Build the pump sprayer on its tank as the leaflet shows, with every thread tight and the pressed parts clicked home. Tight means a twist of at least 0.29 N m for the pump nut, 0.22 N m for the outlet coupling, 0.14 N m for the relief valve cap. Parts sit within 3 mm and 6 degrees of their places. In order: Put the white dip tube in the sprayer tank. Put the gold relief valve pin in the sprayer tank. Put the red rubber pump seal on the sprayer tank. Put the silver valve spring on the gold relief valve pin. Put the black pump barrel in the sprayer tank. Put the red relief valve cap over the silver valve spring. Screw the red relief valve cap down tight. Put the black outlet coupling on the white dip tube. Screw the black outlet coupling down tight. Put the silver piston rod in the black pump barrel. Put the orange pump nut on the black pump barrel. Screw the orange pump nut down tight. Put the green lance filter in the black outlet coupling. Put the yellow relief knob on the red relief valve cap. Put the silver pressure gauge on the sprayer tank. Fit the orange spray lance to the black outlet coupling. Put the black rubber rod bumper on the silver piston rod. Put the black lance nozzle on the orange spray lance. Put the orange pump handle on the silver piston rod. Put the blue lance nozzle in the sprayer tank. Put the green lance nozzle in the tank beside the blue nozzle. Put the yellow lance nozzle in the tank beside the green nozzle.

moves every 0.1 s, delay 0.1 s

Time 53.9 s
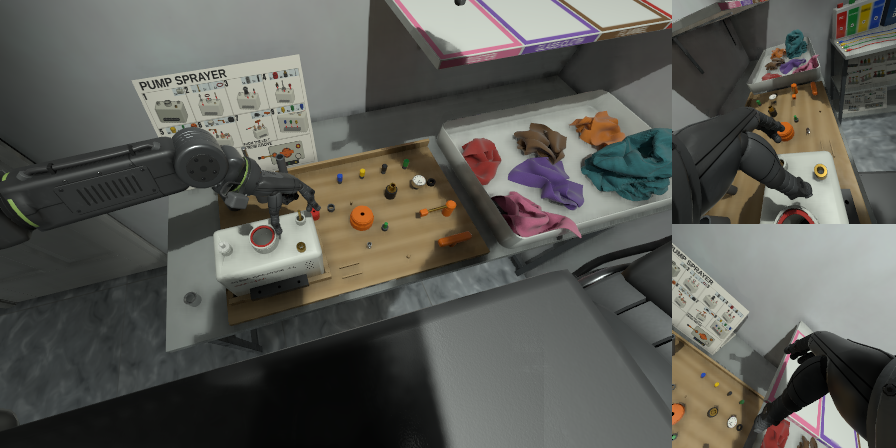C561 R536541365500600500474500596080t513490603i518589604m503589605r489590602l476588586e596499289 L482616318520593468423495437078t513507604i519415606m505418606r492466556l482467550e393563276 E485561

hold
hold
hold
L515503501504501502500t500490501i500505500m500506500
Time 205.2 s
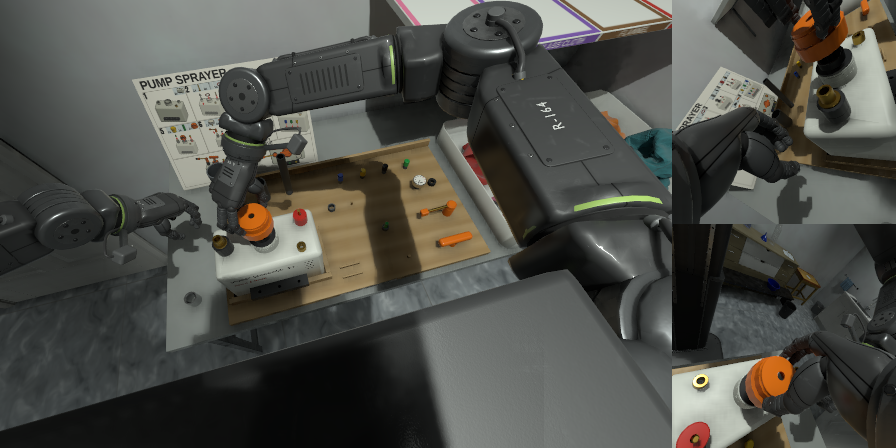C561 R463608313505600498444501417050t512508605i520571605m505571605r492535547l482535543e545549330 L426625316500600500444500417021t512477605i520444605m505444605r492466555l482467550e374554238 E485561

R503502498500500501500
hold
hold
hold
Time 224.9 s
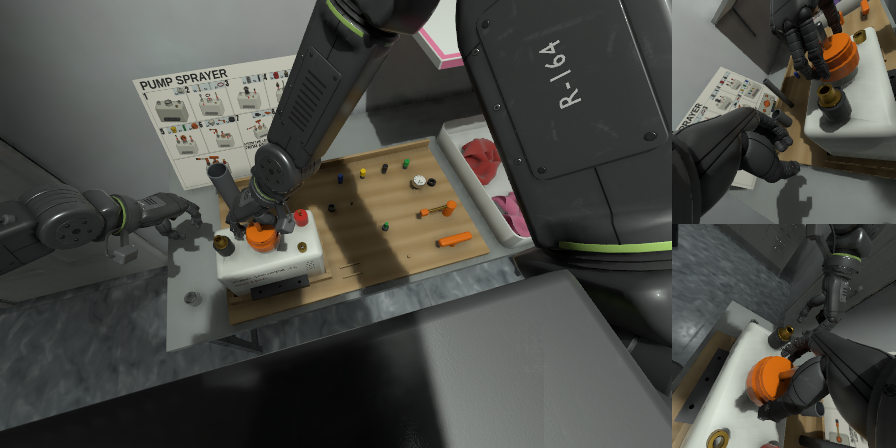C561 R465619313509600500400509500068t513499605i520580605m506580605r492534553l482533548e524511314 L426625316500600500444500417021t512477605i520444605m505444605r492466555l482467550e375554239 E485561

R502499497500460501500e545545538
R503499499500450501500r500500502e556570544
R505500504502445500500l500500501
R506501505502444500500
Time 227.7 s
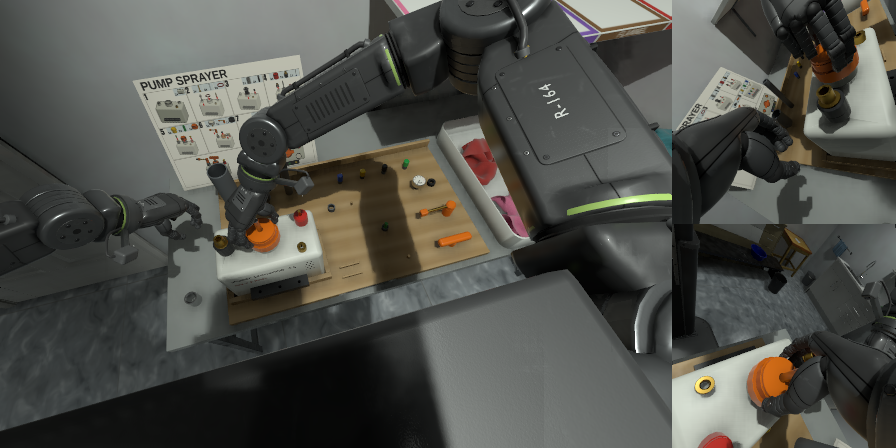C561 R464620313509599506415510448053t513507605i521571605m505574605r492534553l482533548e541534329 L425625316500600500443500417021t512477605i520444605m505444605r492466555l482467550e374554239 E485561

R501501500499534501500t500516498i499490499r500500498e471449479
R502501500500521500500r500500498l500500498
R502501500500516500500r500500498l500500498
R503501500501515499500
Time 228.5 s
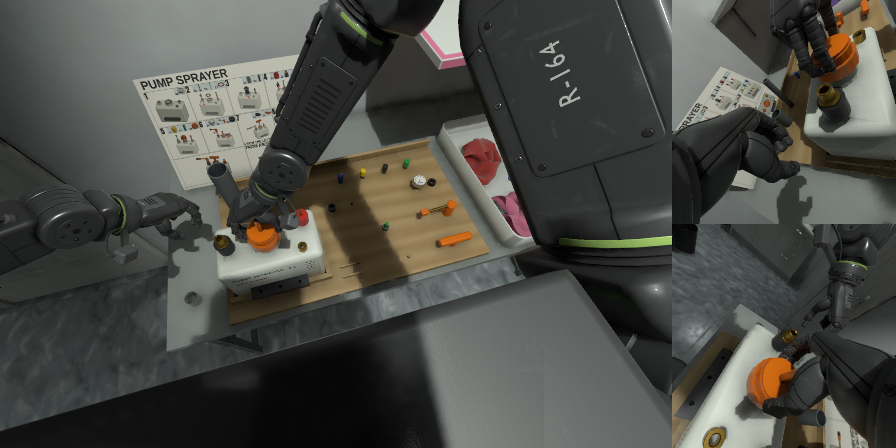C561 R465620313509600500400509498052t511506604i521570605m505573605r492533549l482533544e524511314 L426625316500600500444500417021t512477605i520444605m505444605r492466555l482467550e375554239 E485561

hold
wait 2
Rt502517499r499501499l500501499
hold
Rt502513500i499494500m500492499
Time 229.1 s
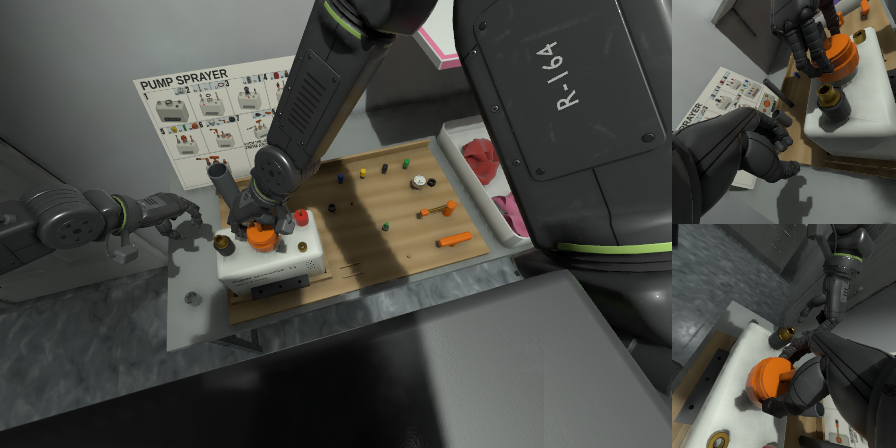C561 R465620313509600500400509502054t512506605i521571605m506573605r492535548l482534543e522510313 L426625316500600500444500417021t512477605i520444605m505444605r492466555l482467550e375554239 E485561

Rt500504500i500498500m500497500r501500500l500499500
Rt500499500i500501500m500501500r501499501l500499501
Rt500499500i500501500m500501500
Rt500498500i500502500m500502500
Rt500497500i500502500m500503500
Rt500495500i500507500m500507500r500500501l501500501
Rt500495500i499509500m500508500r500500503l501499502
Rm500504500r499499503l501499504
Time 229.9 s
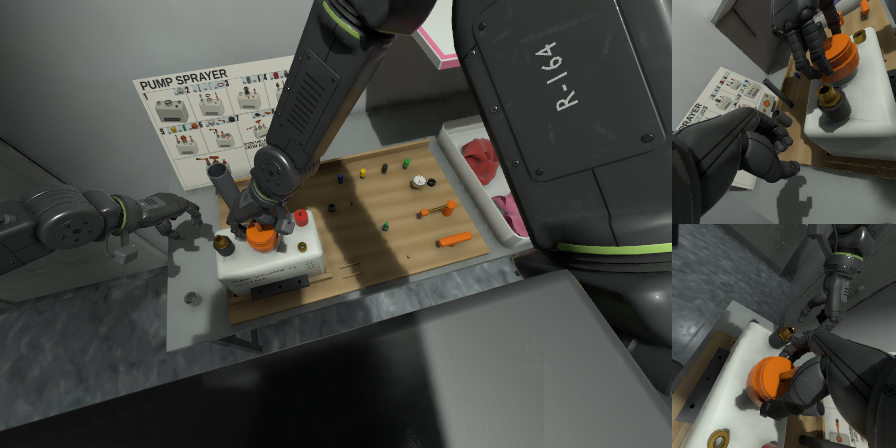C561 R465620312510600500400510502068t512500605i521580605m506581605r492534550l482533545e522510313 L426625316500600500444500417021t512477605i520444605m505444605r492466555l482467550e374554239 E485561

R501499499i499502500m499500500r500499503
R501499499500498501500m500498500r500500502
R501498499499488501500t501500500r500500502l500500502
R501498498499474500500i500499500
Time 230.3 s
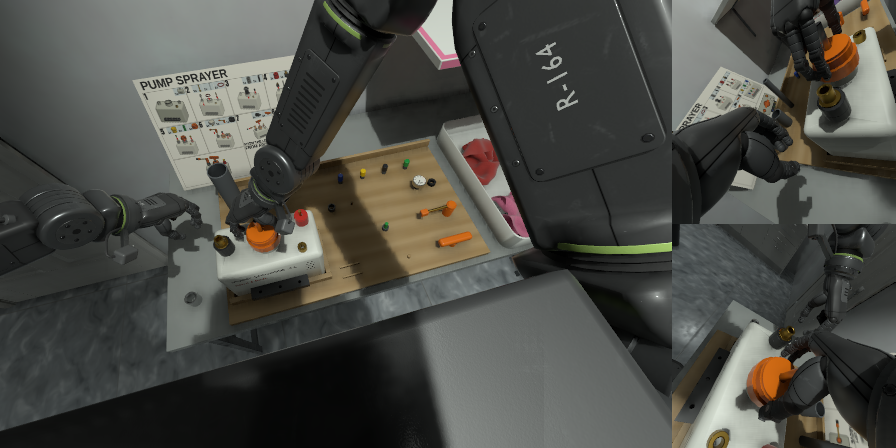C561 R465620312509600500401509494068t512499605i520580605m505580605r492533553l482533548e524511314 L426625316500600500444500417021t512477605i520444605m505444605r492466555l482467550e375554239 E485561

R501498497499457500500r500500502e548549540
R501498498500444501500l500500501e558579546
R504499504502438501500e547591538
R506500507502436501500r499500501
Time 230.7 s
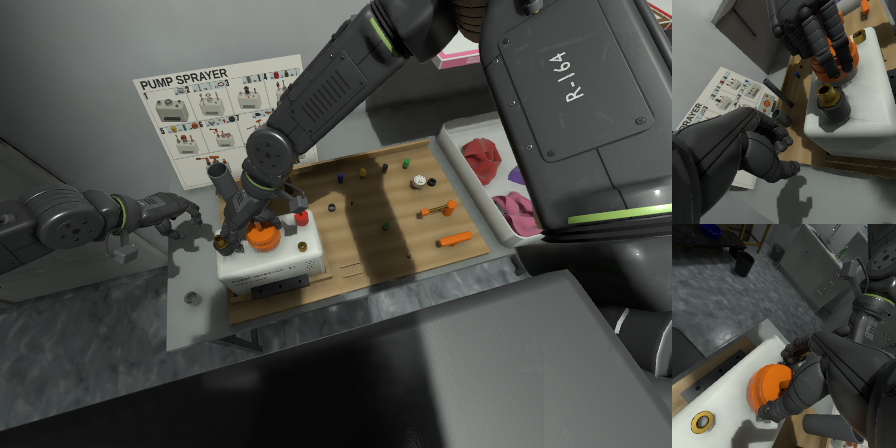C561 R464619311508600505419509442068t513499605i520580605m506580605r492533555l482532549e540532327 L426625316500600500444500417021t512477605i520444605m505444605r492466555l482467550e374554239 E485561

R504500504501435500500
R502500499499435500500e471535498
R501500497499439500500e461516493
R501500497499447500500
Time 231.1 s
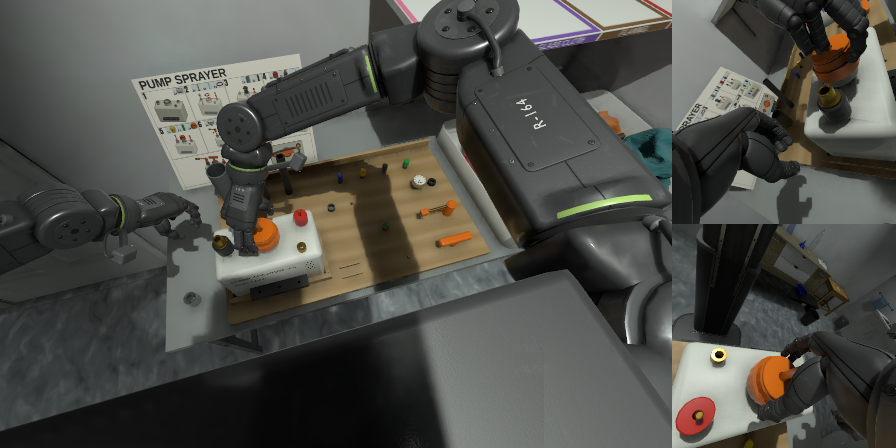C561 R465619313501600509483509402068t513499605i520580605m506580605r491533555l482533550e534547328 L426624316500600500444500417021t512477605i520444605m505444605r492466555l482467550e374554238 E485561

R501500498500465500500
R502500498500482500500
R502500499
hold
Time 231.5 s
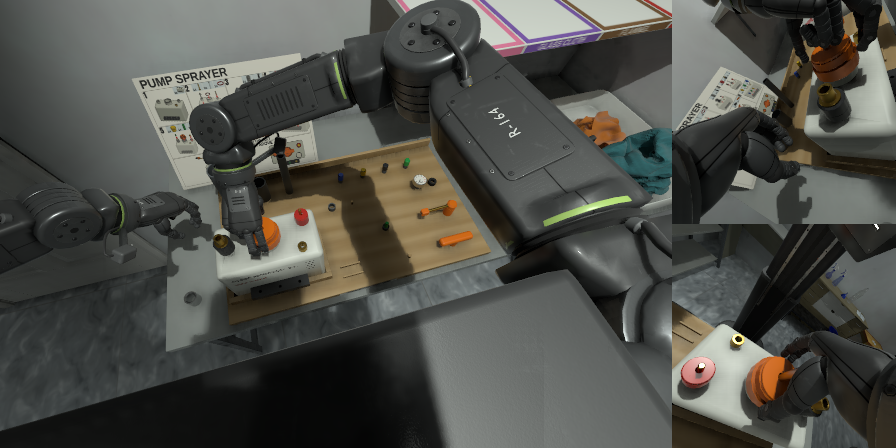C561 R465619312498600509514509401068t513499605i520580605m506580605r491533555l482533550e528548327 L426624316500600500444500417021t512477605i520444605m505444605r492466555l482467550e375554238 E485561

hold
hold
Re500506501
Re503512501 Le500498501
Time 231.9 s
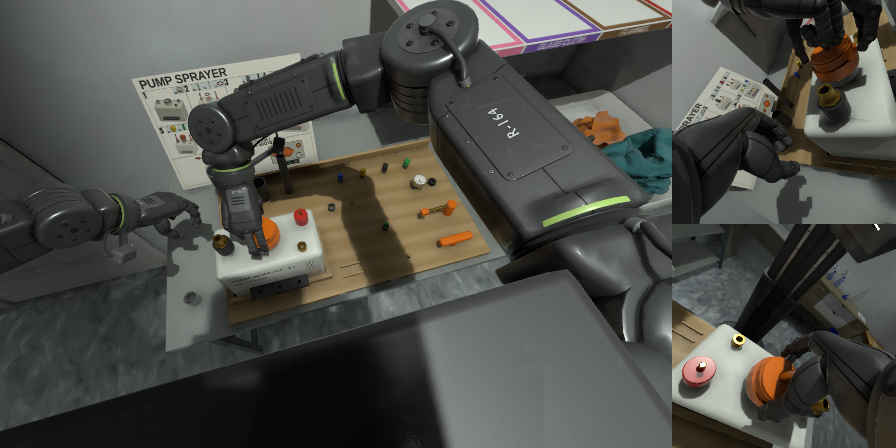C561 R465619312499600509514509401068t513499605i520580605m506580605r491533555l482533550e528548327 L426624316500600500444500417021t512477605i520444605m505444605r492466555l482467550e375554238 E485561

Rt500503500i500496500m500496500e503515501
Rt500505500i500495500m500495500
Ri500495500m500495500
R501500499t499504500i500495500m500495500
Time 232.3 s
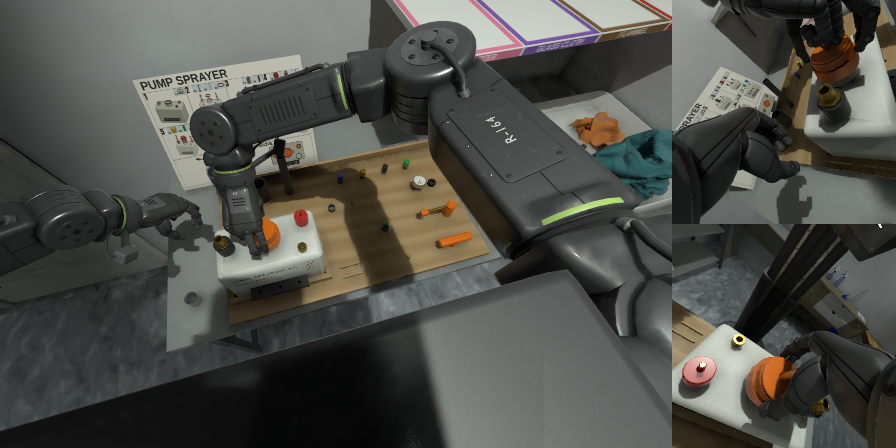C561 R465620312499600509514509401059t513503605i520575605m506575605r491533555l482533550e529553327 L426625316500600500444500417021t512477605i520444605m505444605r492466555l482467550e374554238 E485561

Rt499504500i500495500m500495500
Rt500504500i500495500m500495500
Rt500504500i500495500m500495500
Rt500499500i499500500m500495500
Rt500502500i500499500m500499500
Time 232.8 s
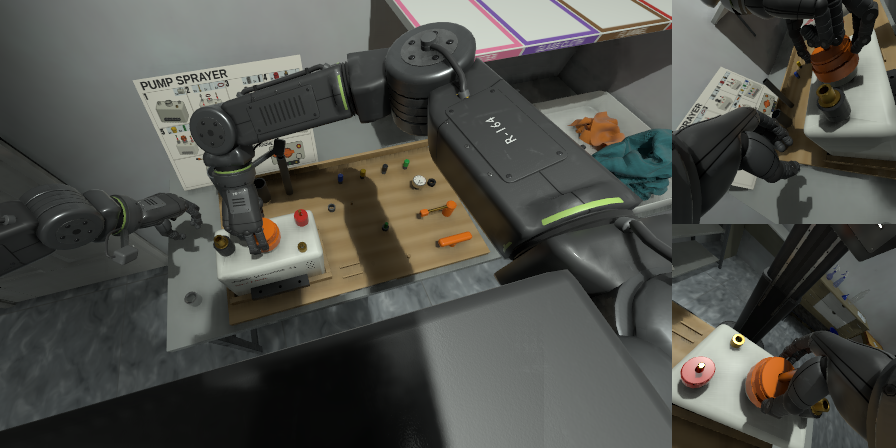C561 R465620312499600509514509401054t513505605i520572605m506572605r491533555l482533550e529553327 L426625316500600500444500417021t512477605i520444605m505444605r492466555l482467550e374554239 E485561

Rt500509500i499496500m500496499r500501499l500500499
R501500500500505500500t501516499i500492500m500493499r500500497l501500498
R501500500500516500500t501517499i499490500m499491499
R501500500501531500500i499490499m499490498r500500498l501500498
R501500500501548500500t501517498r500500498l501500498
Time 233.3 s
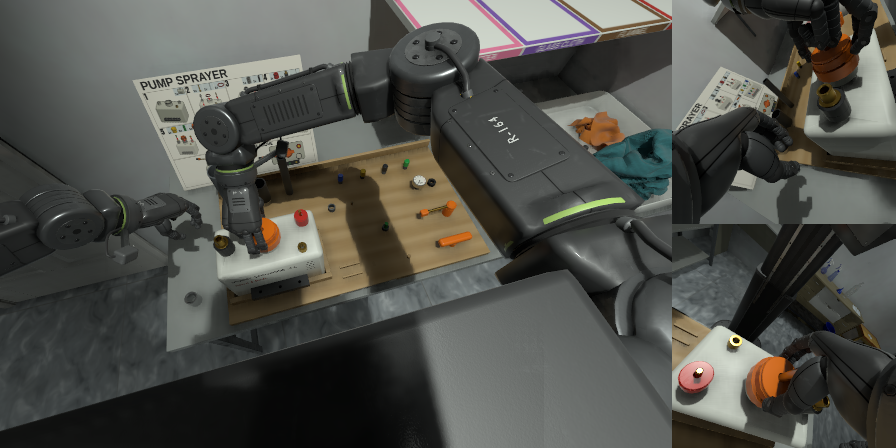C561 R465620312501600509491509401052t512507605i520571605m505572605r491534552l483533547e533553328 L426625316500600500444500417021t512477605i520444605m505444605r492466555l482467550e374554239 E485561

R500501500501560500500r500500498e537489508
R500501501500567500500r500500498l500500498e535477505
R500500501500566501500
R501500501500558501500r500500498l500500498
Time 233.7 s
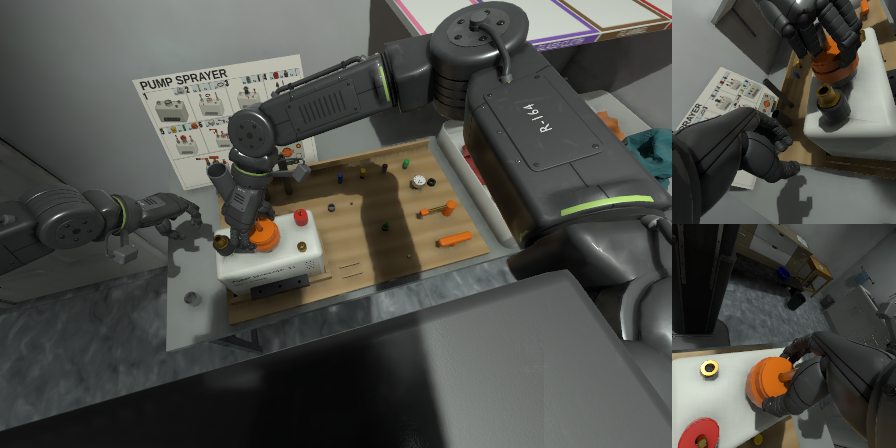C561 R464619313508600506424510436052t513507605i520571605m505572605r492533550l482533545e544546330 L425624316500600500443500418021t512477605i520444605m505444605r492466555l482467550e374554239 E485561

R501500501500549501500e499453494
R502500501500543501500e487450490
R502500500500540500500m500490499r500501499l500501499e486459490
R502500498500538500500e497490497
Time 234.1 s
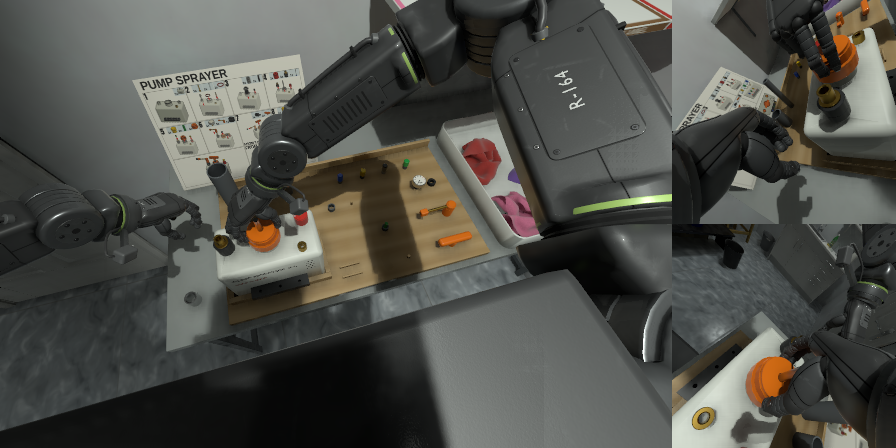C561 R465620313509600502402509483052t512507604i520571605m506572605r492534549l482533544e542530328 L426625316500600500444500417021t512477605i520444605m505444605r492466555l482467550e374554239 E485561

R502500498500538500500
R502500500500542500500
R502500500500552500500t504517499r500501499l500501499
R502501500500562500500
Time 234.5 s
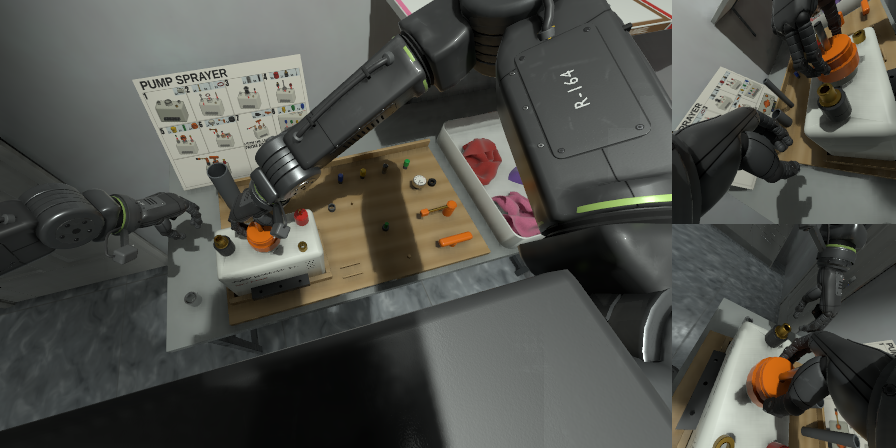C561 R465620313509600497404510527052t512507604i520571605m506573605r492534548l482534543e546537329 L426625316500600500444500417021t512477605i520444605m505444605r492466555l482467550e374554238 E485561

R502501500500568500500e477526501
R502500500500568500500e463511496
R502500499501562499500e452488490
R502500499501552499500r500501499l500501500e452477486
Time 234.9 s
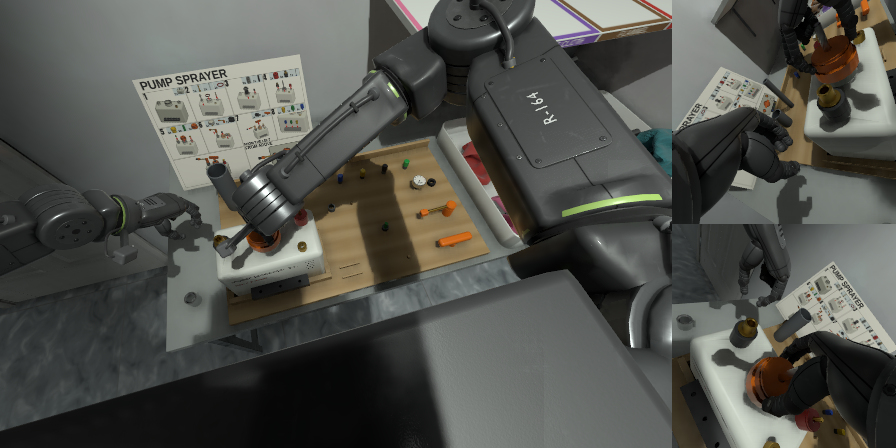C561 R464620313503600491452509587052t512507605i520571605m506572605r492535548l482535543e536542328 L425625316500600500444500417021t512477605i520444605m505444605r492466555l482467550e374554238 E485561

R502500499501533499500
hold
hold
hold
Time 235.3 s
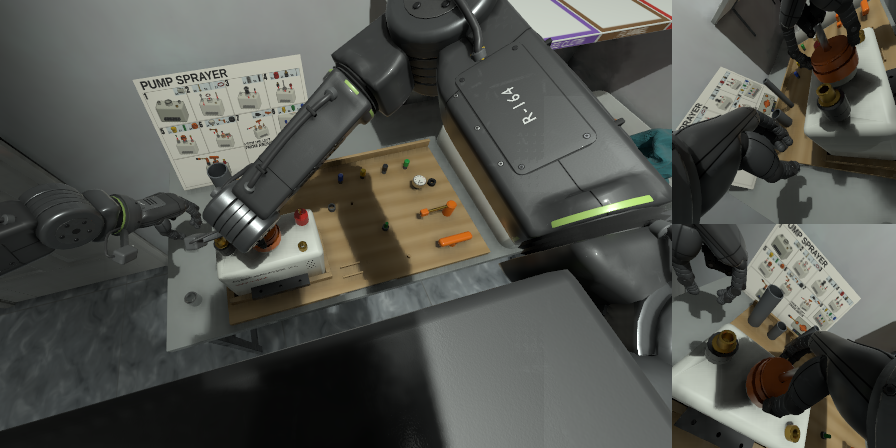C561 R465620313501600492479509597052t512507605i520570605m506572605r492536547l481535543e528537326 L426625316500600500444500417021t512477605i520444605m505444605r492466555l482467550e375554239 E485561

hold
Rt501511499i500494500m499494499e498498499
Rt500503500i500499500m500499500e497494498
Rt500499500i500501500m500501500
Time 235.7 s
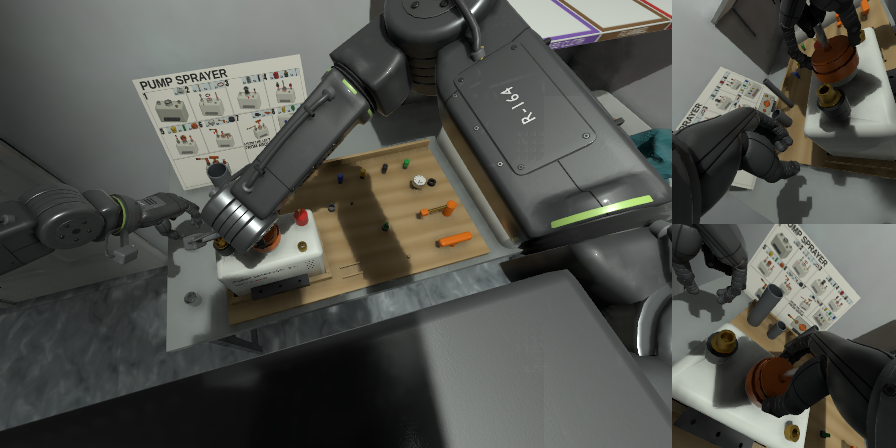C561 R465620313502600492479509597053t512506605i520571605m505572605r492536547l481535543e527537325 L426625316500600500444500417021t512477605i520444605m505444605r492466555l482467550e374554239 E485561

Rt500499500i500501500m500502500
Rt500498500i500502500m500503500
Rt500497500i500502500m500503500
Rt500494500i500508500m500506500r500500501l500500501
Ri500507500r500497503l501498504
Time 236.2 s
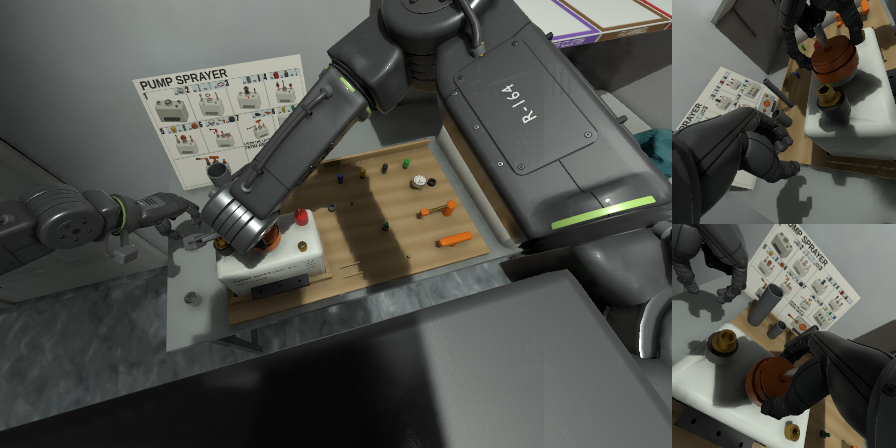C561 R465620313502600491479509597061t512502605i520575605m506576605r492536547l481535543e527536325 L426625316500600500444500417021t512477605i520444605m505444605r492466555l482467550e374554239 E485561

Rr500498505l500499503
Ri500501500r500499503l501498504
R501499499500497500500r500500502l500500503e500495499
R501499498500486500500r500501503
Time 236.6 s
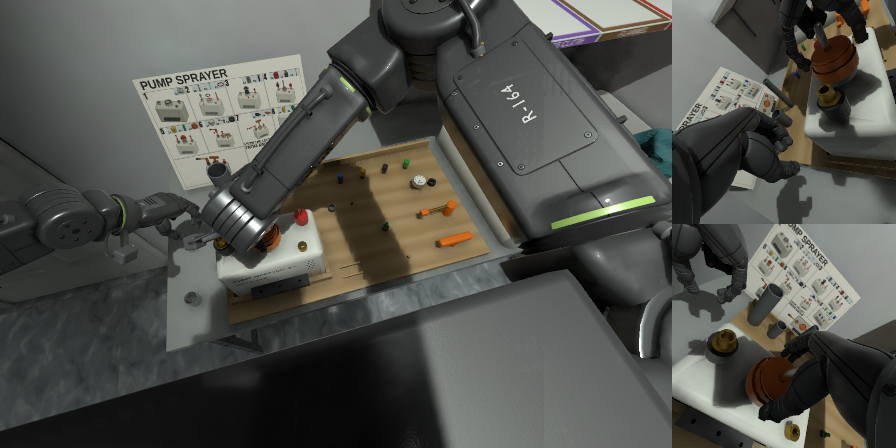C561 R465620313502600491479509597068t512499605i520580605m506580605r492534551l482533547e527535325 L426625316500600500444500417021t512477605i520444605m505444605r492466555l482467550e374554239 E485561

R501499498501472500500l500500501
R501499498501457501500r500501503l500500501e534508511
R502499498501446501500r500500502e548520515
R502499499501439502500l500500501
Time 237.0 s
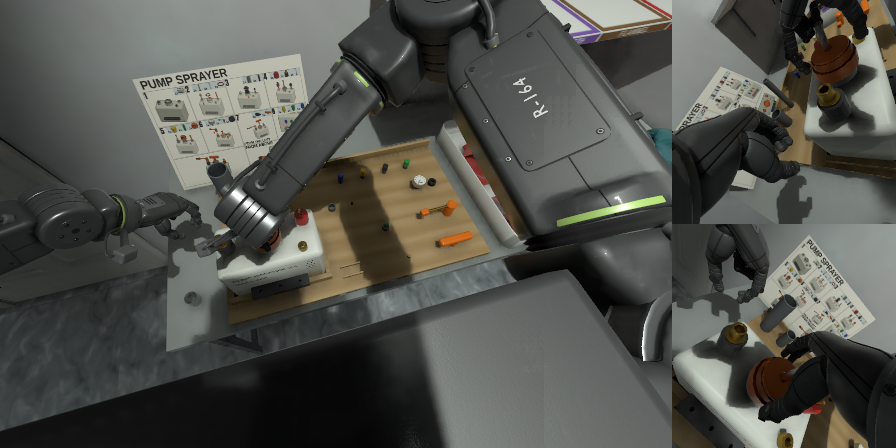C561 R465620313505600493446508583068t512499605i520580605m505580605r492535554l482534549e536536328 L426625316500600500444500417021t512477605i520444605m505444605r492466555l482467550e375554239 E485561

R502498499501437502500
R502499498500437502500l501499501
R501499498500441502500e499466492
R500499498499452503500e485462488
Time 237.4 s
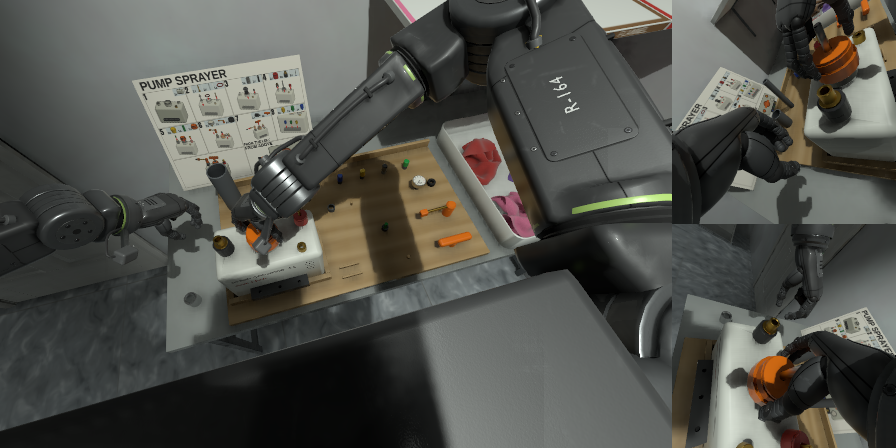C561 R465621312508600499401508514068t512499605i520580605m505580605r492534555l482533550e543532328 L425625316500600500444500417021t512477605i520444605m505444605r492466555l482467550e374554238 E485561

R499498501500465503500e486476491
R499497502500473503500e504506502
R500498501500476502500
R502499499499473501500e527553514
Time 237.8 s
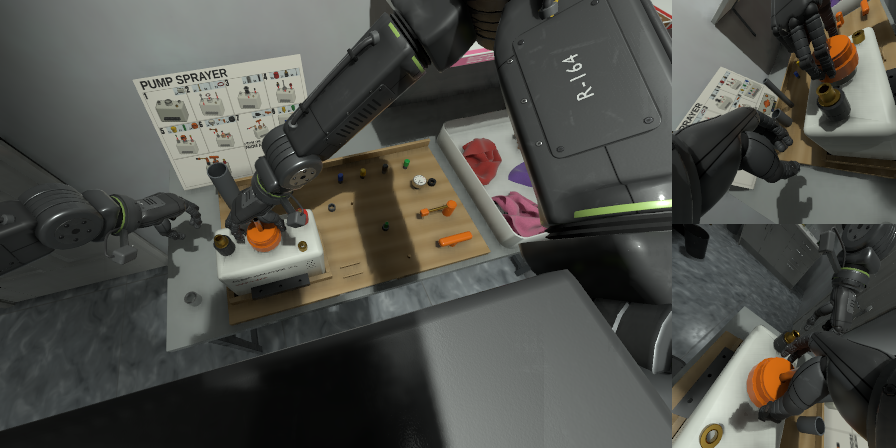C561 R465620313505600502403505476068t512499605i520580605m505580605r492534555l482533550e544530328 L426625316500600500444500417021t512477605i520444605m505444605r492466555l482467550e375554239 E485561

R503500499499462501500
R503500498499449501500
R503500498498440502500
R502500498498437502500e473538497
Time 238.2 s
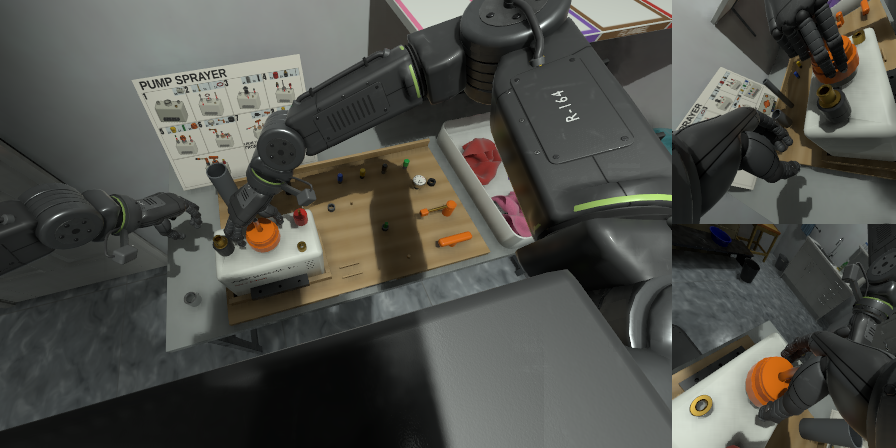C561 R464620313504600503423505436068t512499605i520580605m505580605r492534555l482533550e547551330 L425625316500600500444500417021t512477605i520444605m505444605r492466555l482467550e374554238 E485561

R501500498498436502500
R501501498498437501500e448502492
R501501498498441500500e444485489 Le500504500
R501500499499450500500e444469486 Le500504500
